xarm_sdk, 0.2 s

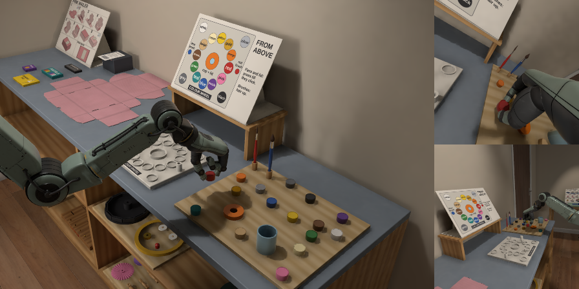R 666 -277 88, 4 -2 -100, 91 -42 4, 11, tips 19 35 148, 21 78 150, 8 52 83, -13 48 74. Base. Camera -131 -1004 831, 64 57 -51, 67 -74 2
arm.set_servo_cartesian([666.0, -277.1, 88.0, 177.6, -0.1, 65.1])
arm.set_gripper_position(84)
arm.move_thumb(19.5, 34.7, 148.4)
arm.move_index(20.8, 78.4, 149.7)
arm.move_middle(8.2, 51.9, 82.9)
arm.move_ring(-13.4, 48.5, 73.5)
base.move(0.0, 0.0, 0.0)

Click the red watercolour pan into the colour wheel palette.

arm.set_servo_cartesian([666.2, -277.0, 88.6, 177.7, -0.1, 65.1])
arm.set_gripper_position(0)
arm.move_thumb(21.4, 53.8, 143.3)
arm.move_index(23.6, 60.0, 144.5)
arm.move_middle(8.2, 51.9, 78.9)
arm.move_ring(-13.4, 49.5, 70.5)
